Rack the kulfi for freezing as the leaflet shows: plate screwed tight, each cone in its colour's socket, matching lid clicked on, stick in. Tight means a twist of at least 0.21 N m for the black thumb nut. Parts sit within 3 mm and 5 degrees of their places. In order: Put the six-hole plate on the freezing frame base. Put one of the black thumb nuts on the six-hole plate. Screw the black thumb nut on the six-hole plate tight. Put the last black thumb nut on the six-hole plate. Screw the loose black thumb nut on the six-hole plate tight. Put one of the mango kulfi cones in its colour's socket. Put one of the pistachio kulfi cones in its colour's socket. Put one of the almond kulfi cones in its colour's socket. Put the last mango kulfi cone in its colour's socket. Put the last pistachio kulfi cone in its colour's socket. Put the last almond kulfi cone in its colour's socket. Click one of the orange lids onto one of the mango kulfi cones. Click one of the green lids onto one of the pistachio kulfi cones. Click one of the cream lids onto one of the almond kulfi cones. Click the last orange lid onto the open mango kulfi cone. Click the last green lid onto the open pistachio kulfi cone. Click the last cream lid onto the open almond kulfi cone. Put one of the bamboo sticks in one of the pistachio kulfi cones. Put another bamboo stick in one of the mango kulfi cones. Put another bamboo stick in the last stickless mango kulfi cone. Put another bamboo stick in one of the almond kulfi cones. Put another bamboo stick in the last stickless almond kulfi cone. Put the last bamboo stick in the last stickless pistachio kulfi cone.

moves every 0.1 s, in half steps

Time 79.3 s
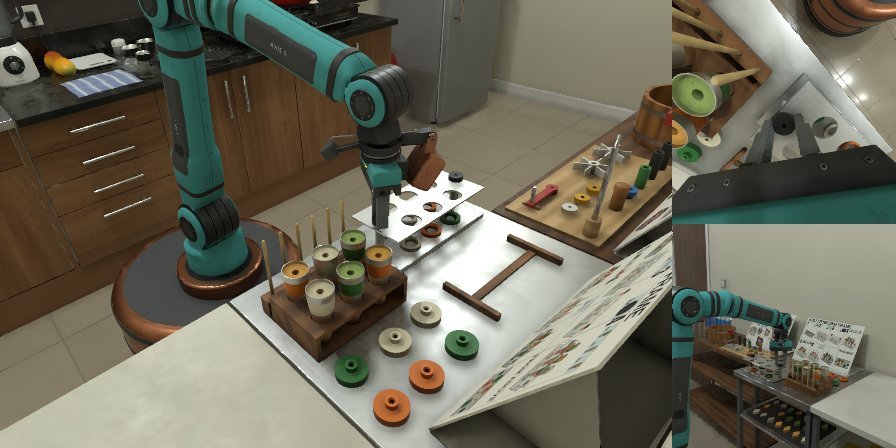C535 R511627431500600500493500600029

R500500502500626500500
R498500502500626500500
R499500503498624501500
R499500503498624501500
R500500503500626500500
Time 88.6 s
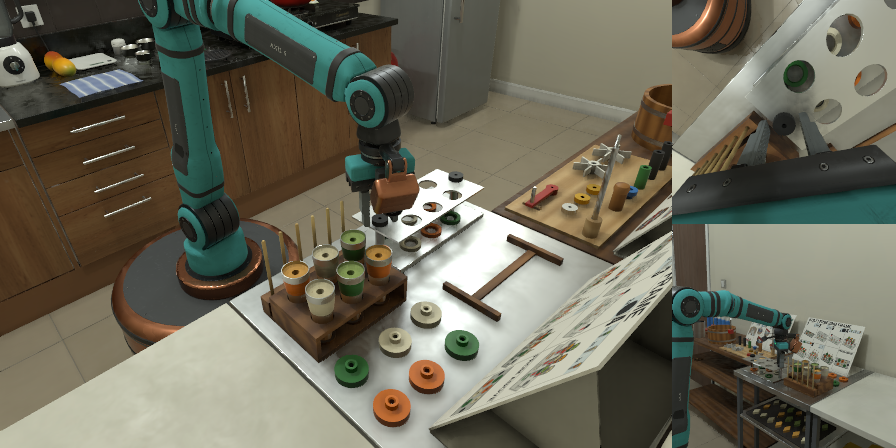C535 R511627431500600500594500533042

R500496502500364500500
R499498502500364500500
R499498502500364500500
R498498501500364500500
R498498501500364500500
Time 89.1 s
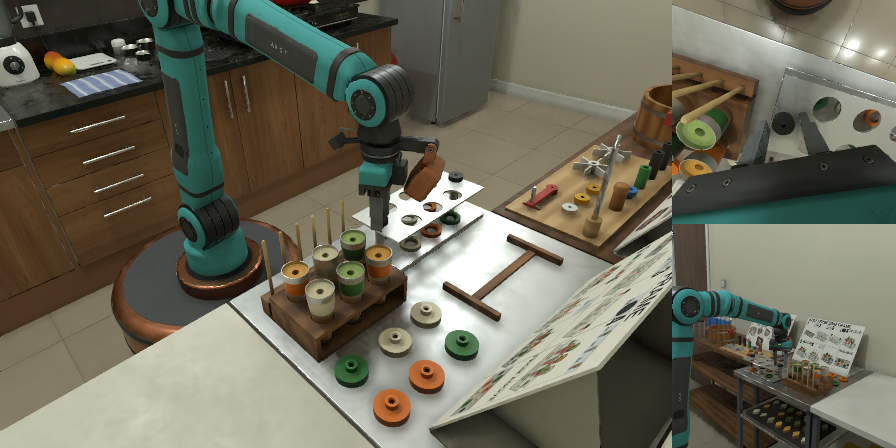C535 R511627431500600500521500598042

R498498501500364500500
R498498502500362500500
R498498502500362500500
R499498502500364500500
R500498500502364501500
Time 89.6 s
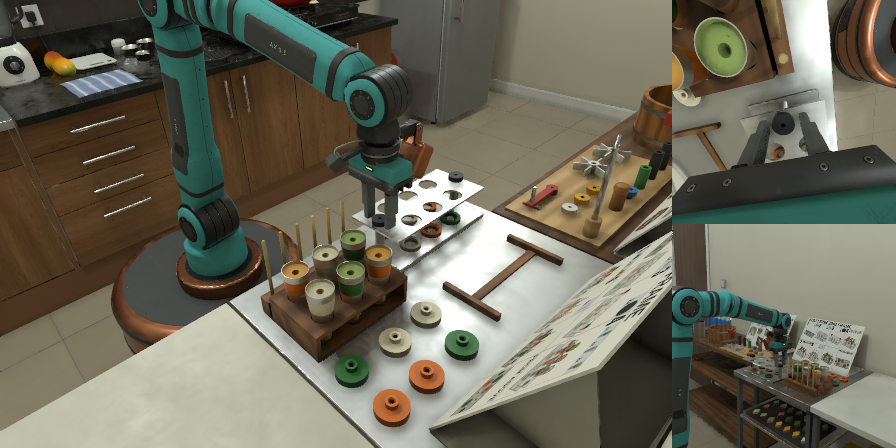C535 R511627431500600499427501568042

R500498500501364501500
R498498501501364502500
R499496503500364500500
R499496502500368500500
R498498502500384500500
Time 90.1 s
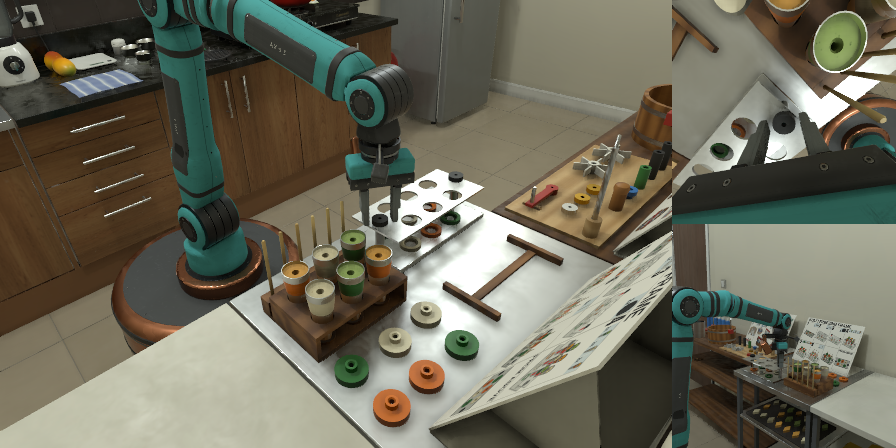C535 R511627431500600500404500474042

R498498502500406500500
R499498502500442500500
R499498502500474500460
R500498500500492500460
R499498502500500500468
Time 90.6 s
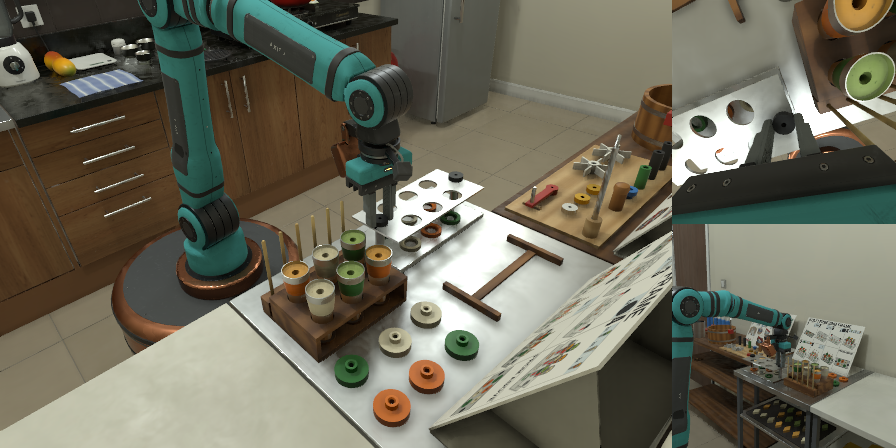C535 R511627431500600500418500443029

hold
R499498502500508500500
R499498502500530500500
R499498502500560500500
R499498502500594500500
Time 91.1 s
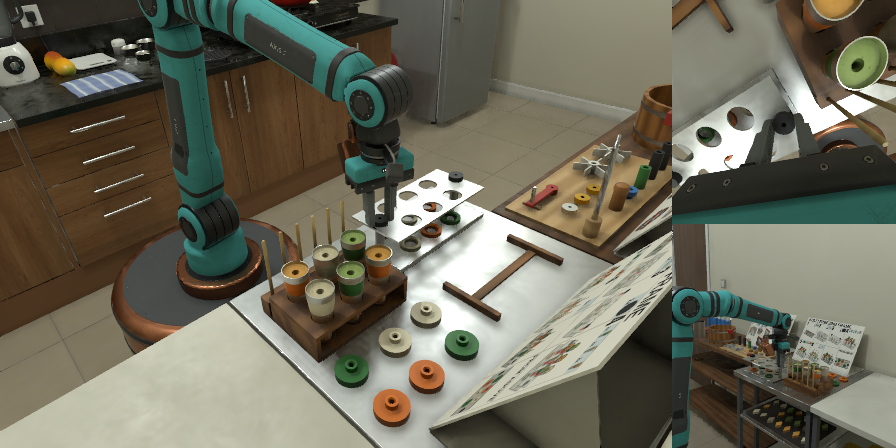C535 R511627431500600500407500463029

R499498502500616500500
R499498502500630500500
R500498502500634500500
R498498500500636500500
R498498501500636500500
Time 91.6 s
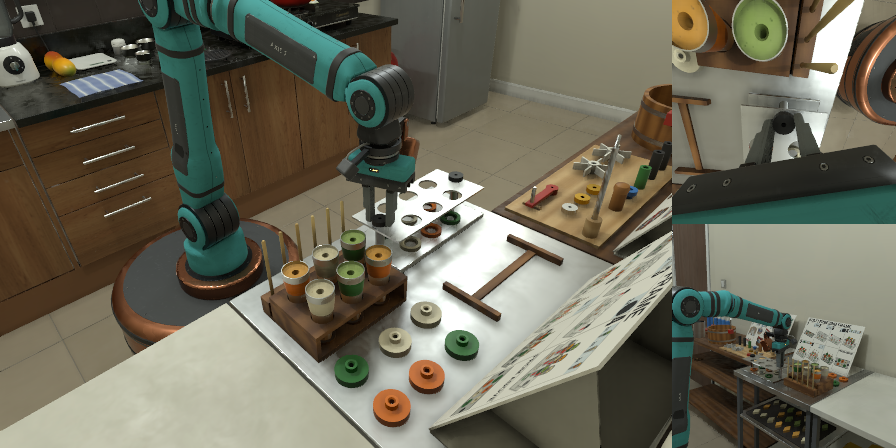C535 R511627431500600500417500556029

R498498501500636500500
R498498501500636500500
R499498502498636499500
R497498501498636499500
R498498501498636499500
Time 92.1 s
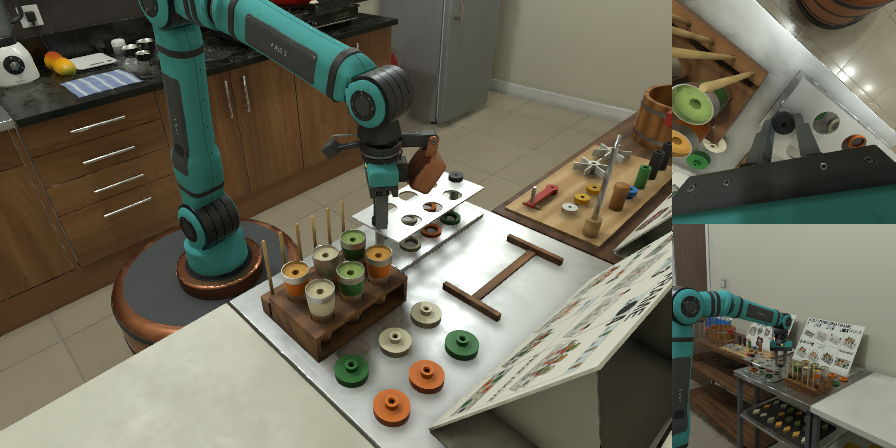C535 R512627431500600500505500600029

R498498502498638500500
R496498503500638500500
R497498503500636500500
R498498504500636500500
R497498503500636500500
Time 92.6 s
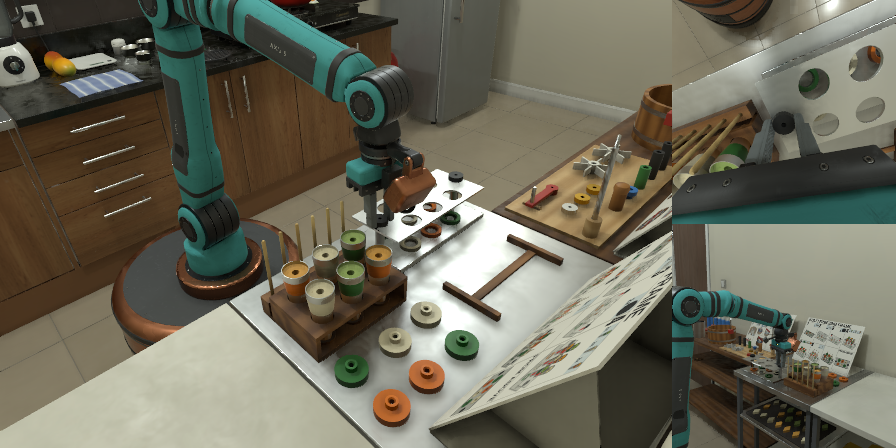C535 R511627431500600500588500547029

R498498503500636500500
R498498504500632500500
R499498504500616500500
R498498504500594500500
R499498504500558500500
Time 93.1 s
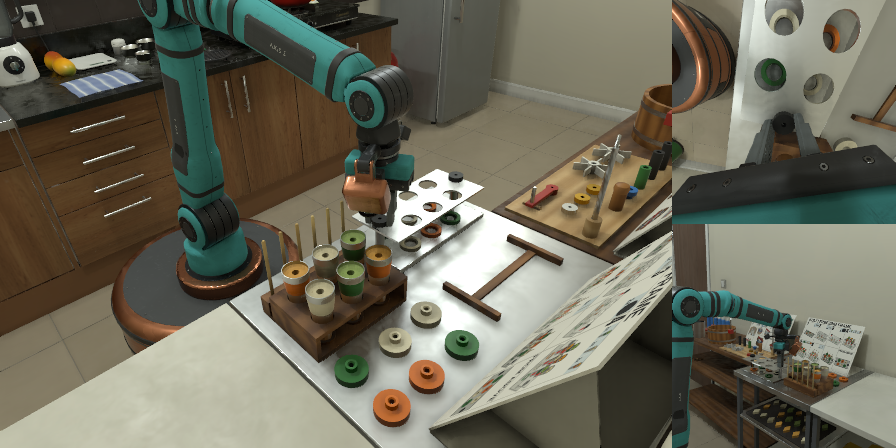C535 R511627431500600500593500463029

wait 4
R499498503500500500500
hold
hold
hold
R499498503500500500500
hold
hold
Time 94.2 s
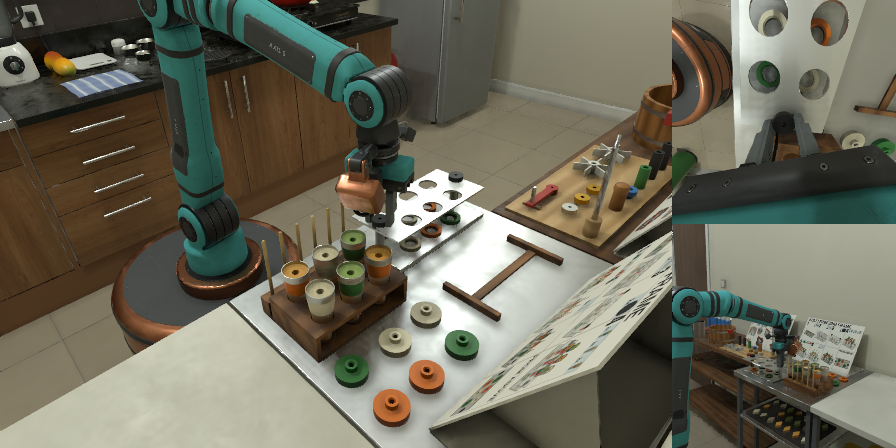C535 R511627431501600500590499456029

hold
R499498503500500500514
hold
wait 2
R498498501500498500500
R498498501501478502500
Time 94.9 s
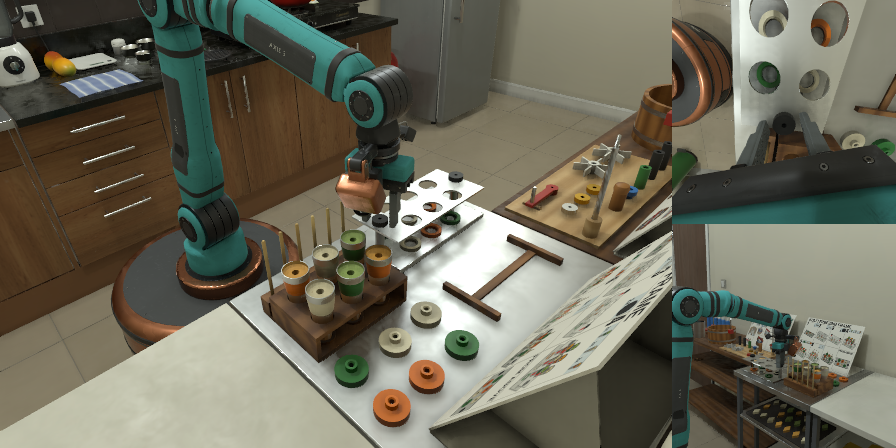C535 R511627431501600500590499456043

R499496503501452502500
R499496503500418500500
R499496503500390500500
R498498502500374500500
R500498502500366500500
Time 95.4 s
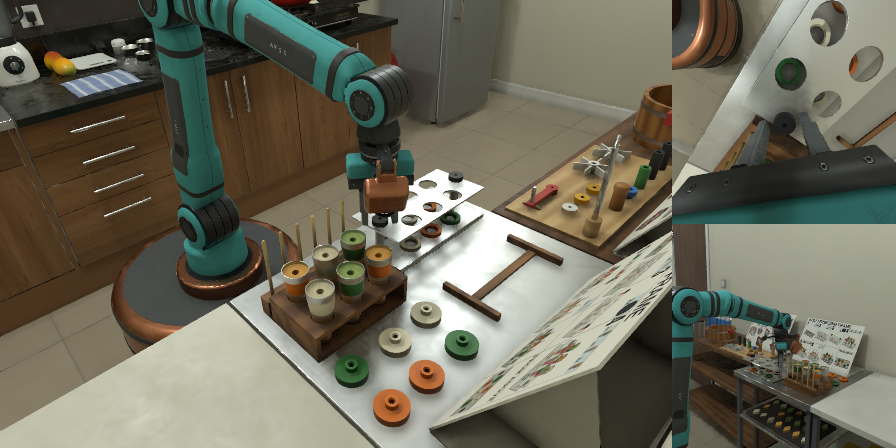C535 R511627431500600500599500516043

R500498502500364500500
R499498502500364500500
R499498502500364500500
R499498501500364500500
R498498501500364500500
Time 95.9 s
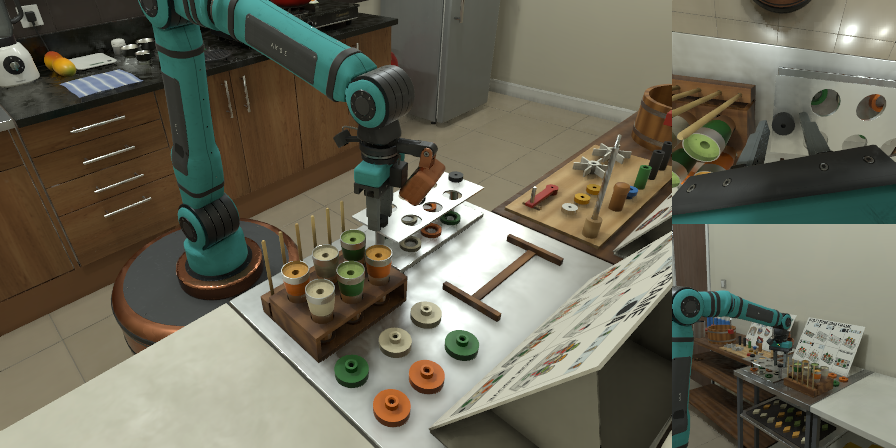C535 R511627431500600500538500593043

R498496501500364500500
R498496500500364500500
R498498502500364500500
R500498502500364500500
R499498502502364501500
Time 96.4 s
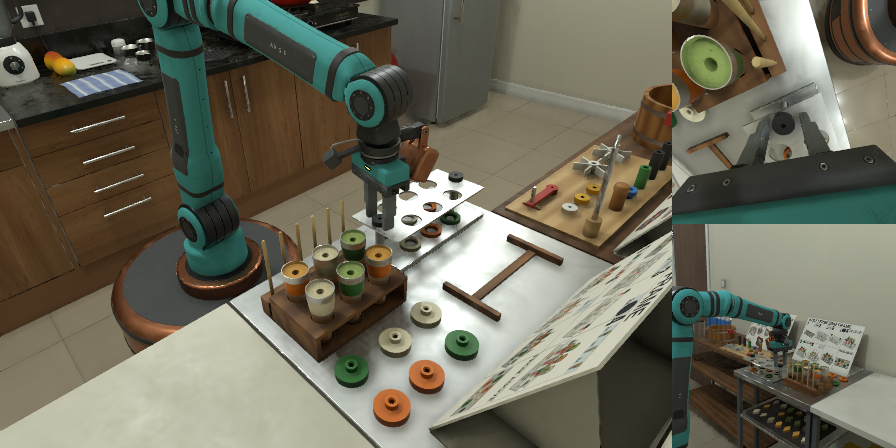C535 R511627431500600499440501580043

R499498502502364501500
R499498501501364501500
R498498501500364500500
R498498501500364500500
R500498500500376500500
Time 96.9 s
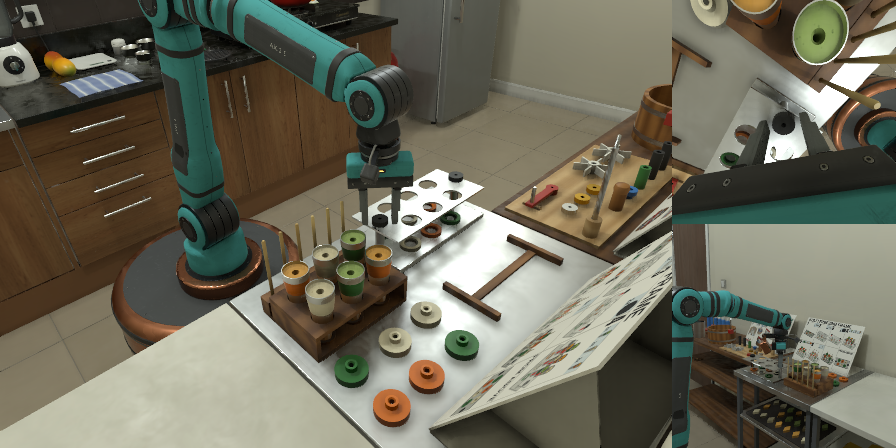C535 R511627431500600500400500491043

R500498502500396500500
R499498502500430500500
R499496502500462500460
R499496502500486500460
R499498502499498502464
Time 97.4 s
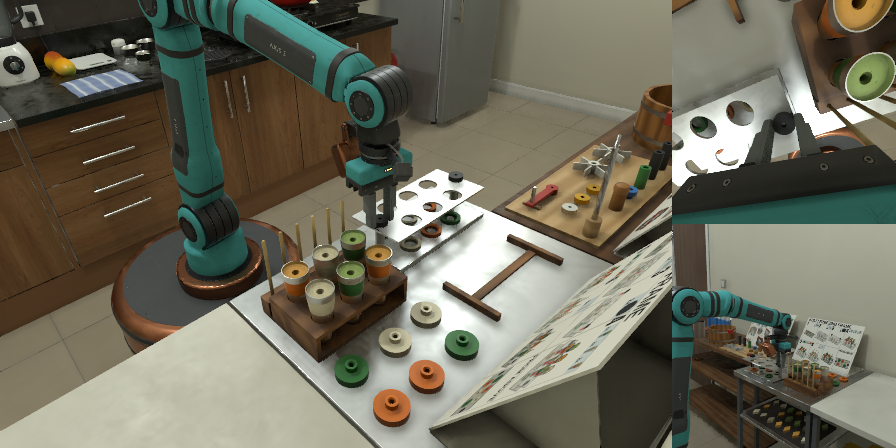C535 R511627431500600500418500443029

hold
hold
R499498502500520500500
R499498502500546500500
R499498502500582500500
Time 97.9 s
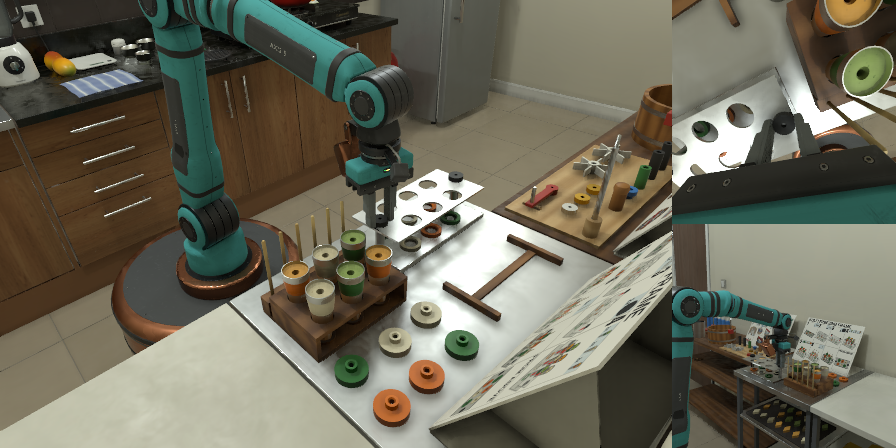C535 R511627431500600500412500453029

R499498502500608500500
R499498502500626500500
R500498502500634500500
R498498502500636500500
R498498502500636500500
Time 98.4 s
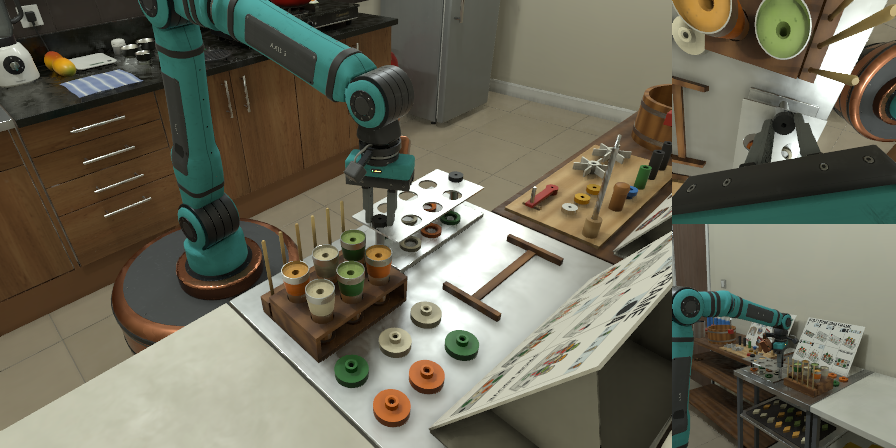C535 R511627431500600500408500540029

R498498501500636500500
R498498501500636500500
R499498501500636500500
R499498502498636499500
R497498501498636499500
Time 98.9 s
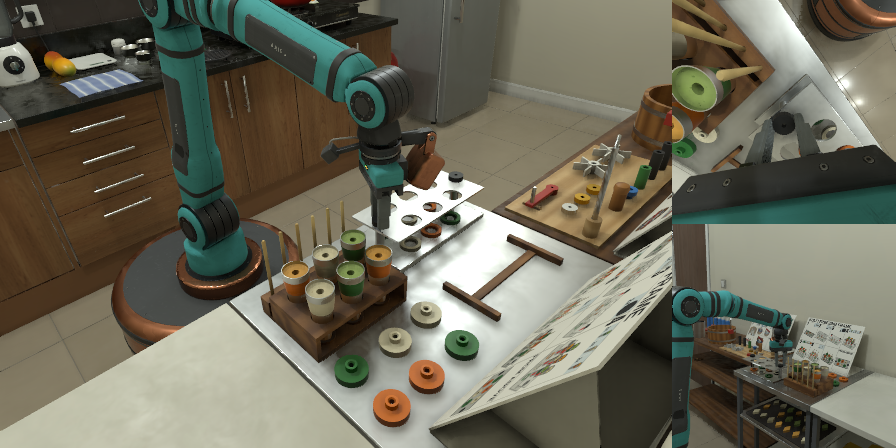C535 R511627431500600500487500599029

R498498502500636500500
R498498502500636500500
R499498502500638500500
R497498504500638500500
R498498504500636500500
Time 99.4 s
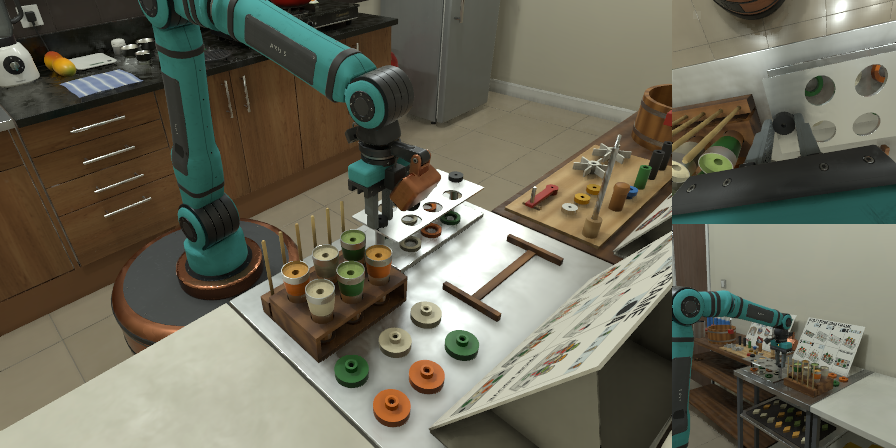C535 R511627431500600500578500562029

R498498503500636500500
R498498504500636500500
R499498504500624500500
R498498504500604500500
R498498502500570500500
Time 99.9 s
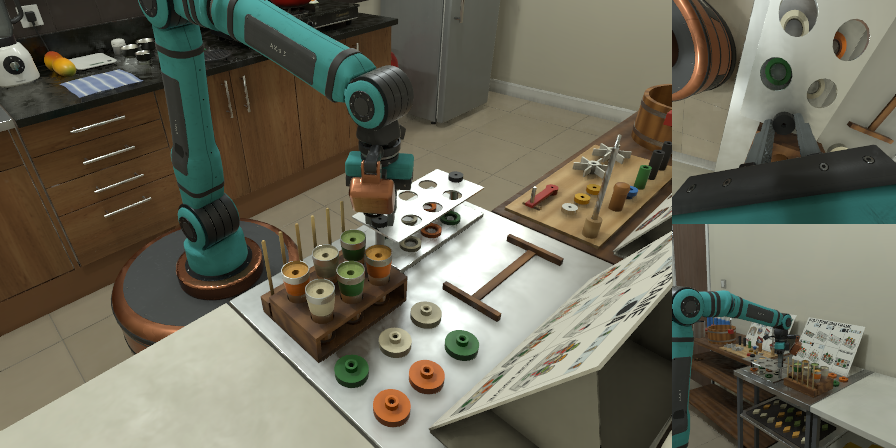C535 R511627431500600500596500472029

R499498502500538500515
R499498503500514500513
hold
hold
hold
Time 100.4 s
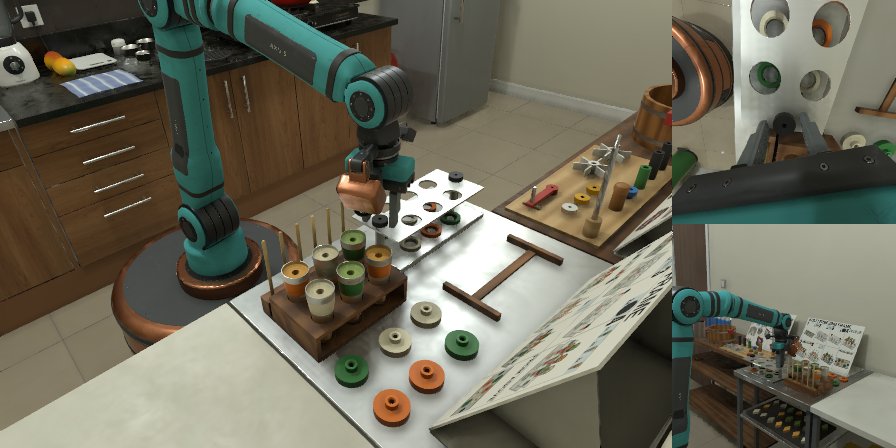C535 R511627431500600500590500457042

R499496503500480500500
R499496503500452500500
R499498503500418500500
R498498501500390500500
R498498500500374500500
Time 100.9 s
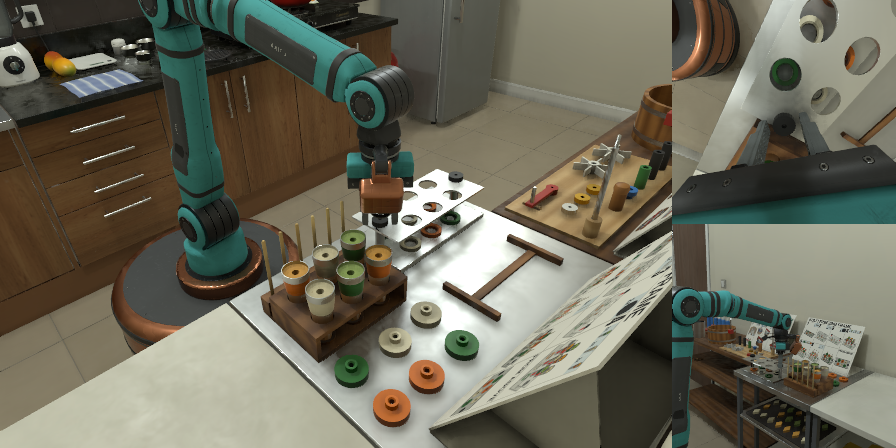C535 R511627431500600500600500506042

R498498500500366500500
R500498502500364500500
R499498502500364500500
R499496502500364500500
R499496501500364500500
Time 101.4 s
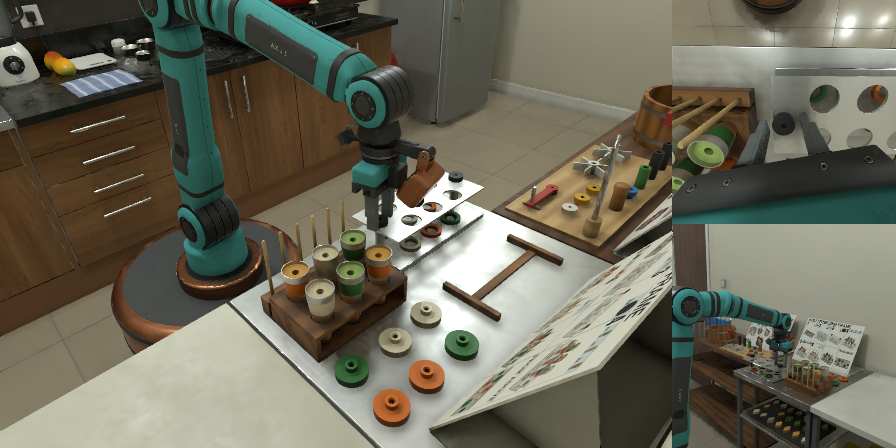C535 R511627431500600500547500588042

R498498501500364500500
R498498501500364500500
R498498502500364500500
R498498502502364500500
R500498502502364500500
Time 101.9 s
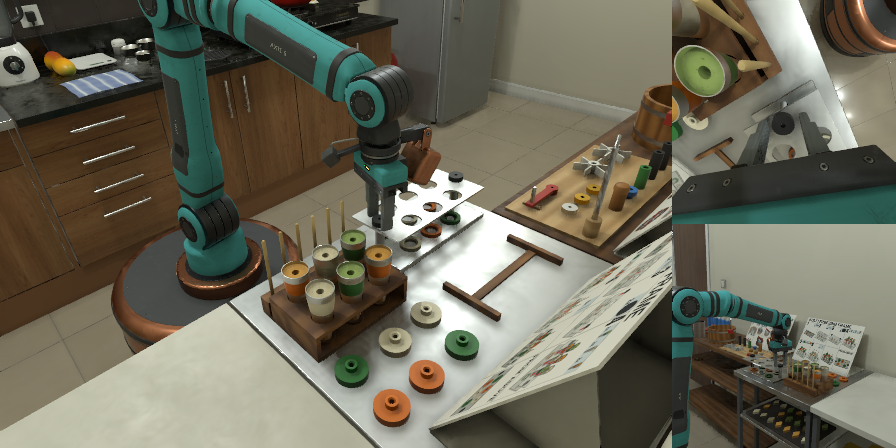C535 R511627432500600500449500586042

R500498500500364500500
R500498500500364500500
R499496501500364500500
R498498501500364500500
R499498503500364500500
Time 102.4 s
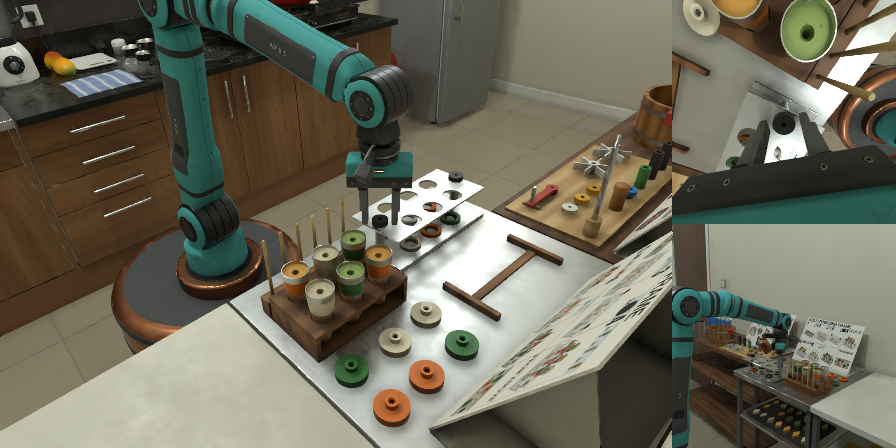C535 R511627431500600500400500501042

R498498502500376502500
R500498502500396502500
R499498502500430500500
R499498502500462500460
R497496501500486500460
